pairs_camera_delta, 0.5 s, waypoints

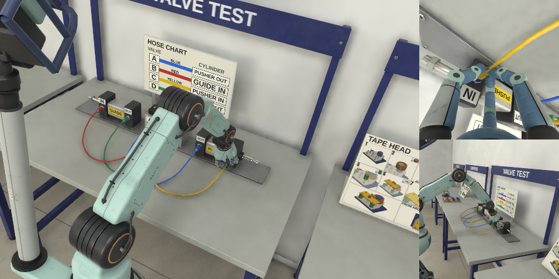R 68 96 1492, 9 51 86, -95 -22 23, 7, tips 0 -17 149, 5 6 146, -8 7 147. Base. Camera 1032, 11 -79 -60

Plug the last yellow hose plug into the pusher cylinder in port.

position x=+2 y=-4 z=+1 rotation rx=-4.3 ry=-1.8 rz=+1.2 grip=-7 thumb thumb_x=+0 thumb_y=+25 thumb_z=-14 index index_x=-10 index_y=-17 index_z=-11 middle middle_x=+11 middle_y=-11 middle_z=-8 | base forward=+0 left=+0 turn_left=+0.0
